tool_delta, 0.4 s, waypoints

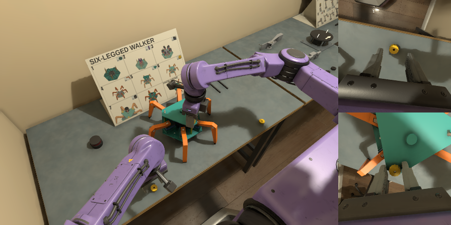R 73 609 474, 0 100 0, 39 0 92, 32. L -68 689 272, 0 100 -1, -83 -1 -55, 50. Base. Camera 745, -1 77 64, 100 2 0

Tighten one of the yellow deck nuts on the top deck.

R500500499500500553477 B500500500
